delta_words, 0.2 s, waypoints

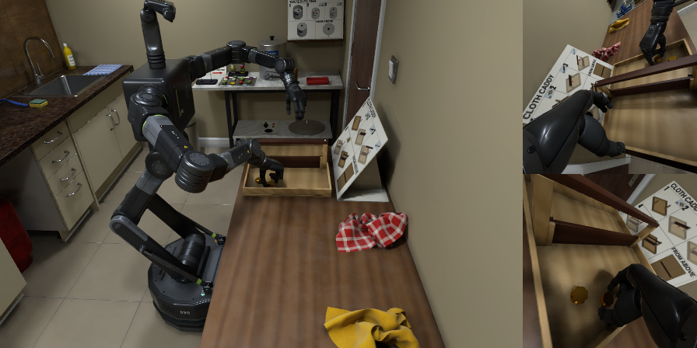R 5 803 1198, 1 100 0, 81 0 58, 23, tips 16 20 125, 15 73 125, 6 43 74, -10 40 66, -21 39 60. L 118 643 1500, 0 100 0, -45 0 89, 69, tips 15 -5 125, 24 -89 125, 6 -89 125, -10 -41 66, -22 -39 60. Base. Camera 833, -2 54 84, 100 4 0

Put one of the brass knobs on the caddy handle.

R right 0 close 4t500504499i500497499m500500499r500500499l501500500 L right 0t500500500i500500500m500500500r500500499l500500499
